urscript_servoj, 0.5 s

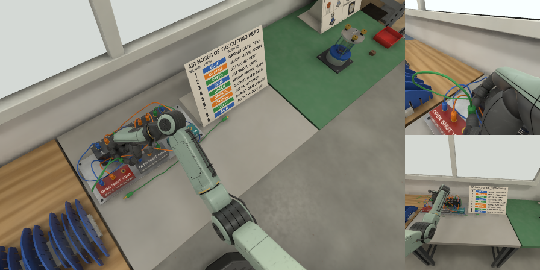R joints -2 46 64 43 -83 -14, 776 211 126, -23 47 -86, 85 52 6, 2, tips 21 40 129, 25 68 131, 8 54 76, -13 52 68. Torso joints 614. Base. Camera 384 187 948, 36 -30 -88, -52 -85 7
servoj([-0.0403, 0.8055, 1.1142, 0.7419, -1.4539, -0.2445])
rq_move(251)
set_thumb([0.021, 0.040, 0.129])
set_index([0.025, 0.068, 0.131])
set_middle([0.008, 0.054, 0.076])
set_ring([-0.013, 0.052, 0.068])
set_torso([0.614])
set_base([0.000, 0.000, 0.0000])

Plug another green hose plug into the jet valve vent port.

servoj([-0.0414, 0.7958, 0.9394, 0.8378, -1.3296, -0.3522])
rq_move(255)
set_thumb([0.023, 0.050, 0.124])
set_index([0.026, 0.059, 0.127])
set_middle([0.008, 0.054, 0.075])
set_base([0.000, 0.000, 0.0001])
